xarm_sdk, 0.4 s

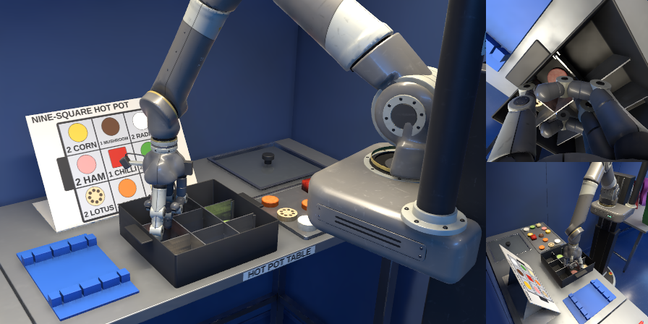R 588 98 79, -1 2 -100, 53 -84 -2, 60, tips 0 -66 185, 30 -26 119, 0 18 191, -30 -25 119. Base. Camera -329 878 725, 61 -70 -38, -75 -67 3
arm.set_servo_cartesian([588.0, 98.3, 79.5, -178.7, -0.3, 32.3])
arm.set_gripper_position(337)
arm.move_thumb(0.0, -65.7, 185.1)
arm.move_index(30.3, -25.8, 119.1)
arm.move_middle(0.0, 18.1, 190.6)
arm.move_ring(-30.3, -25.4, 118.8)
base.move(0.0, 0.0, 0.0)

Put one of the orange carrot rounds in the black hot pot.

arm.set_servo_cartesian([573.2, 54.7, 138.6, -178.7, 0.1, 31.9])
arm.set_gripper_position(364)
arm.move_thumb(0.0, -69.4, 183.8)
arm.move_index(30.3, -25.7, 119.4)
arm.move_middle(0.0, 20.2, 190.5)
arm.move_ring(-30.3, -25.5, 118.6)
